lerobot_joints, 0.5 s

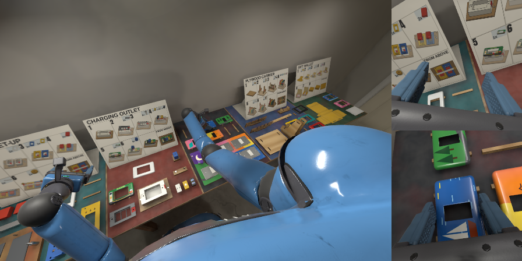R joints 1 39 53 -43 -91 -92, 656 -377 23, 1 -68 -73, -100 -1 0, 69. L joints 20 0 144 12 -88 134, 503 321 220, 83 8 -55, -25 -82 -51, 86. Torso joints 607. Base. Camera 101 -32 728, 59 -26 -77, -41 -91 0
{"right_j1.pos": 0.9, "right_j2.pos": 38.8, "right_j3.pos": 53.4, "right_j4.pos": -43.2, "right_j5.pos": -90.7, "right_j6.pos": -92.4, "right_grip.pos": 74, "left_j1.pos": 20.2, "left_j2.pos": -0.1, "left_j3.pos": 144.2, "left_j4.pos": 12.1, "left_j5.pos": -88.2, "left_j6.pos": 134.1, "left_grip.pos": 92, "t1.pos": 606.6, "forward.pos": 0.0, "left.pos": 0.0, "turn_left.pos": 0.0}

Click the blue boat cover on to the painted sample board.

{"right_j1.pos": 3.0, "right_j2.pos": 30.2, "right_j3.pos": 75.2, "right_j4.pos": -43.7, "right_j5.pos": -98.8, "right_j6.pos": -103.0, "right_grip.pos": 60, "left_j1.pos": 20.2, "left_j2.pos": -0.1, "left_j3.pos": 144.2, "left_j4.pos": 12.1, "left_j5.pos": -88.2, "left_j6.pos": 134.1, "left_grip.pos": 92, "t1.pos": 606.6, "forward.pos": 0.0, "left.pos": -0.1, "turn_left.pos": 0.0}
